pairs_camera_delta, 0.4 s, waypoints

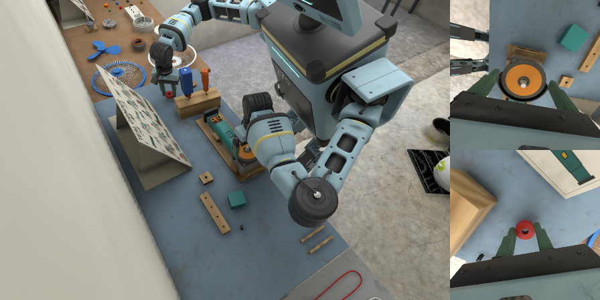R -255 -259 1204, -2 59 81, -99 -11 5, 38. L 86 -5 919, -3 59 81, -86 40 -32, 102. Base. Camera 861, 3 -59 -81

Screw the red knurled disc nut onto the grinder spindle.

R: position x=-1 y=-44 z=-61 rotation rx=+0.2 ry=-2.0 rz=-3.2 grip=-10 | L: position x=+0 y=+20 z=-41 rotation rx=+0.0 ry=+0.5 rz=+0.8 grip=-25
